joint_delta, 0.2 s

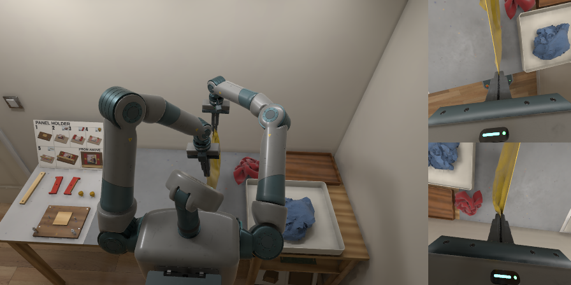R joints 120 9 -119 66 -52 82 46, 706 -50 401, 0 3 -100, -1 100 3, 2. L joints 160 -4 -139 119 -9 40 43, 414 -31 400, 0 -10 -99, -6 -99 10, 2. Torso joints 771. Base. Camera -355 -85 1349, 71 2 -70, 5 -100 2

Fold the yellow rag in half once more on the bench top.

R499522509524506474509498 L472582495533374507463498 B500500500
